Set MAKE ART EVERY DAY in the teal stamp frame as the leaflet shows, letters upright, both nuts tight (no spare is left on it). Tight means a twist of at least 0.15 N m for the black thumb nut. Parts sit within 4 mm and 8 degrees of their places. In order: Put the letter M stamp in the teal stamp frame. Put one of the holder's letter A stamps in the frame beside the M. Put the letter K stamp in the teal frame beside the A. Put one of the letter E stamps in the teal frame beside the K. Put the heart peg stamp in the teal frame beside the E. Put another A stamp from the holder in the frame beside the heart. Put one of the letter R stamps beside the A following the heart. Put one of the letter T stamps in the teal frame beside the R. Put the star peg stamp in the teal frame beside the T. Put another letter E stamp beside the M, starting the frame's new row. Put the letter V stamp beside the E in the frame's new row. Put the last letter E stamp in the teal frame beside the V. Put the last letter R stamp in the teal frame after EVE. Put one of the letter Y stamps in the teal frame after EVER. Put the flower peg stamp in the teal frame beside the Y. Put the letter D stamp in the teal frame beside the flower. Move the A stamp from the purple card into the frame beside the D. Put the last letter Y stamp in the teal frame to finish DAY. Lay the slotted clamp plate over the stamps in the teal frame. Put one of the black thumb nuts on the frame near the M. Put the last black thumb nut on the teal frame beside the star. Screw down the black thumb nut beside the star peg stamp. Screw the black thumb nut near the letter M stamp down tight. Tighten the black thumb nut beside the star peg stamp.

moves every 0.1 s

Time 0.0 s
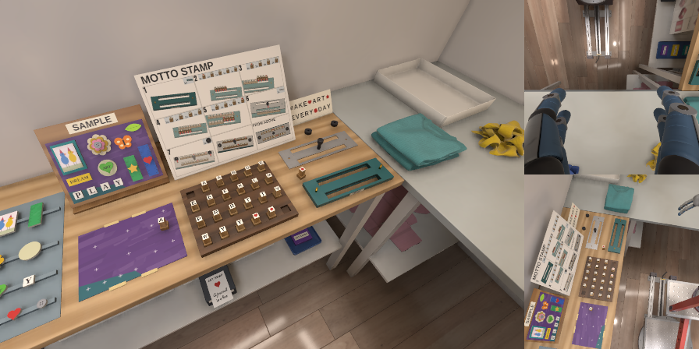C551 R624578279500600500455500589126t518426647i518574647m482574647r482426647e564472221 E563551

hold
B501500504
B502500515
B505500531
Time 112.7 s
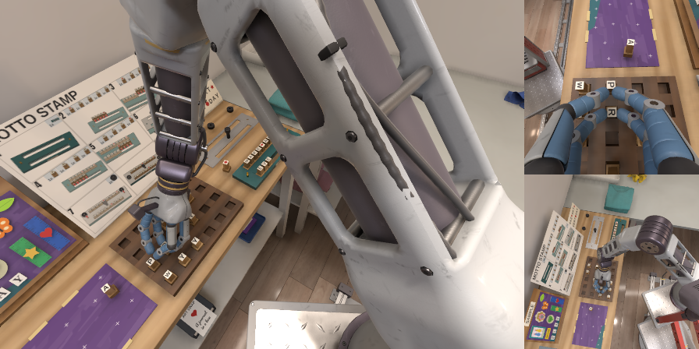C553 R444634302471582451414500552002t518490646i518508647m482514647r482486647e493499301 E502552

Rt500504500
Rt500504500
Rt500502499i500495498m500495498r500506498
R500498500t500507496i500487493m500487495r500514494
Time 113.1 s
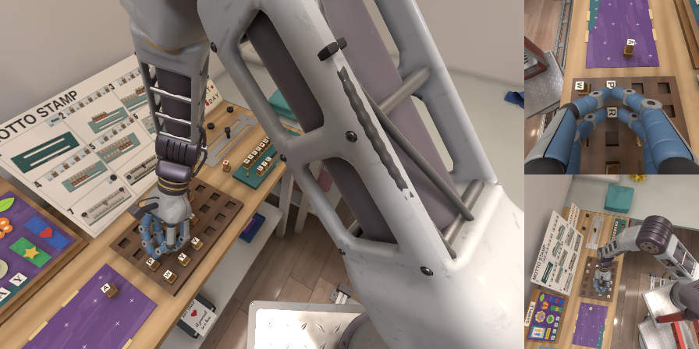C553 R444634302471582451414500552000t518493647i518506647m482514647r482487647e493499301 E502552

R501490500t500513493i500478488m500478491r500522490
R502480500t500515491i500476485m500475488r500525487
R503472503t500515492i500477486
R506470508r500524488
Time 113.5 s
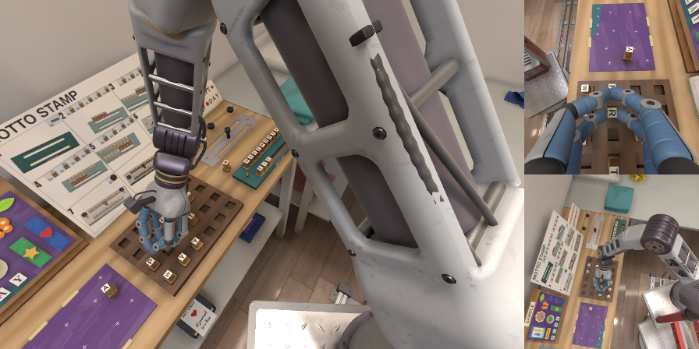C553 R444627302470582451414500552000t518494646i518504646m482513646r482488646e497495299 E502552

R515477518
R525487528
R533495536499501500500
R537497540
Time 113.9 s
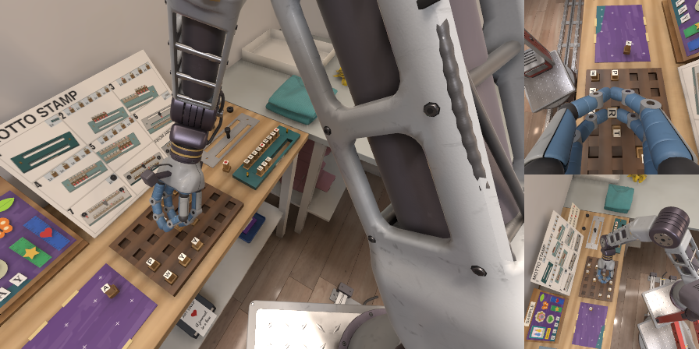C553 R454620313470582451415500552000t518494646i518504646m482513646r482488646e506491301 E502552

R538499542500501500500
R536499542
R535498541
R535498542500501499500
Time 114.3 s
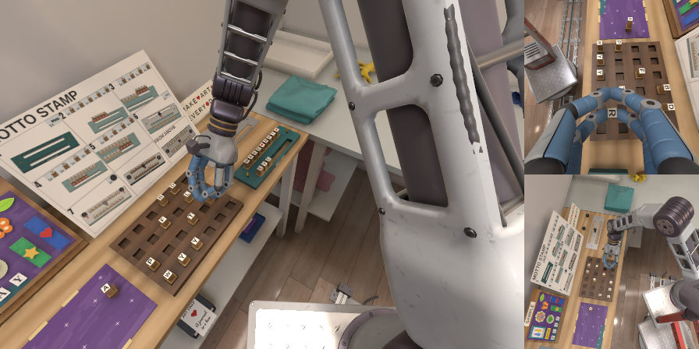C553 R469620330469582451415500553000t518494646i518504646m482513646r482488646e515493310 E502552

R536499542
R537501542
R536501541
R535501540501501500500
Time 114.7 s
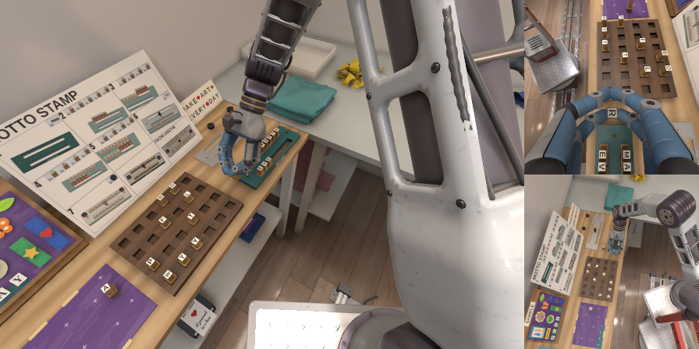C553 R484619348469582451416500554000t518494646i518504646m482513646r482488646e524498319 E502552

R536501541
R538501542
R536502540
R532504535500501500500
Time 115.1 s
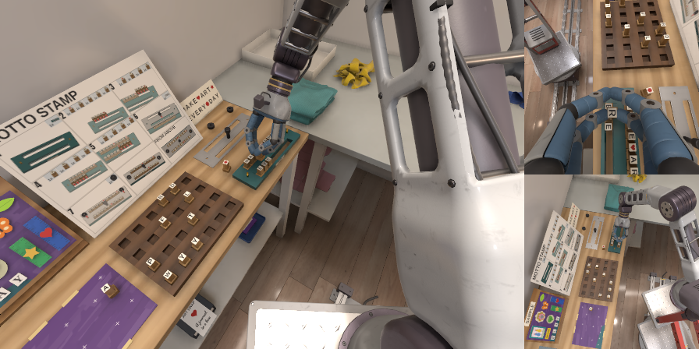C553 R499620365468582452416500555000t518494646i518504646m482513646r482488646e533504327 E502552

R524513525
R516522516
R507524508
R502520503
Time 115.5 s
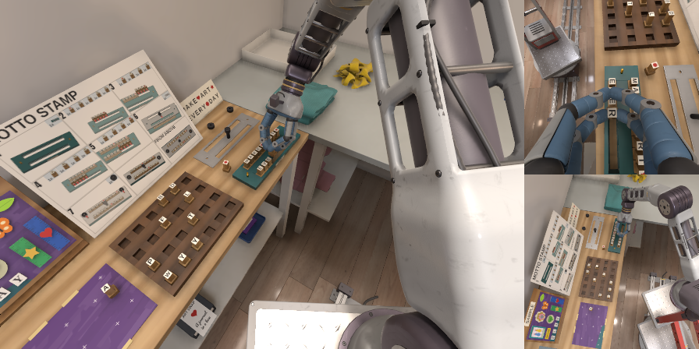C553 R507627373468582452417500555000t518494646i518504646m482513646r482488646e537513334 E502552

R500511500
R500504500
hold
hold
hold
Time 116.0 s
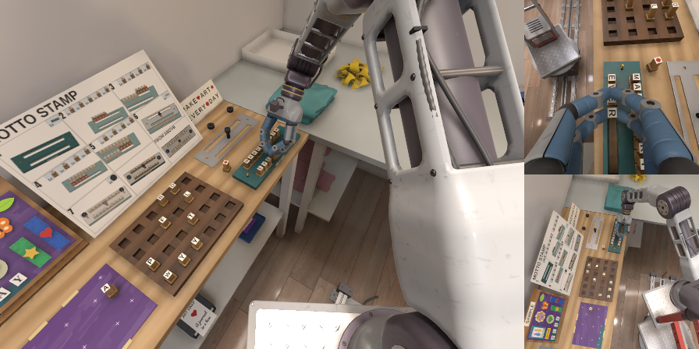C553 R507630373468582452417500555000t518494646i518504646m482513646r482488646e537514335 E502552

R499502498
R498505498500501501500
R498507498
R499507500
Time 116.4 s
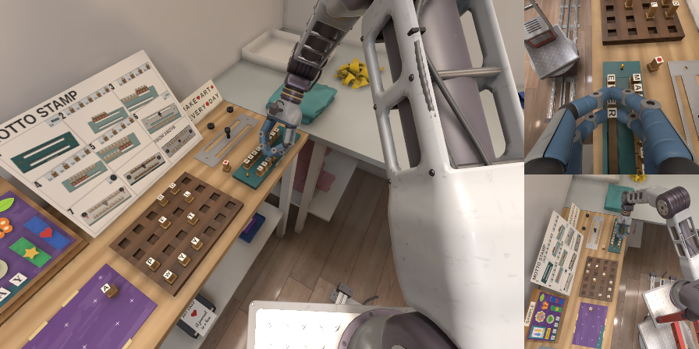C553 R506632373467582453417499556000t518494646i518504646m482513646r482488646e537515335 E502552

R499507500
R499507499i500478487
R498507498t500510495i500484491m500482492r500519492
R498506498t500501498i500497497m500491497r500508497
